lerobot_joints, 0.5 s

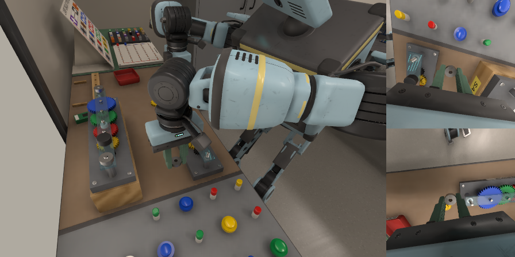R joints 132 60 -79 130 106 -101 -98, 384 -247 98, 1 0 -100, 17 99 0, 26. L joints 141 8 -106 66 -68 87 130, 595 39 81, -1 1 -100, 97 -25 -1, 26. Torso joints 329. Base. Camera 771 291 458, -50 -56 -66, -77 63 5
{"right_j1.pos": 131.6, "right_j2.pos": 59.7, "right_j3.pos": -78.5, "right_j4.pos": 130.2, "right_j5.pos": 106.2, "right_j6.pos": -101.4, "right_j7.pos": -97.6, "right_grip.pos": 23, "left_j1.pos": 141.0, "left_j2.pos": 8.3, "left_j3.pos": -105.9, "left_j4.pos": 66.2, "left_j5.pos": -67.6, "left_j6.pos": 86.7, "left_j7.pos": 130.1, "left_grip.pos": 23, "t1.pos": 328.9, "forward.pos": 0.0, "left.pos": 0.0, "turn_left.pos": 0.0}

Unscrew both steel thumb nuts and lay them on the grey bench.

{"right_j1.pos": 126.7, "right_j2.pos": 63.3, "right_j3.pos": -86.0, "right_j4.pos": 135.0, "right_j5.pos": 96.7, "right_j6.pos": -94.1, "right_j7.pos": -40.1, "right_grip.pos": 12, "left_j1.pos": 135.2, "left_j2.pos": 8.0, "left_j3.pos": -108.3, "left_j4.pos": 67.0, "left_j5.pos": -71.7, "left_j6.pos": 80.6, "left_j7.pos": 128.5, "left_grip.pos": 12, "t1.pos": 330.0, "forward.pos": 0.0, "left.pos": 0.0, "turn_left.pos": 0.0}
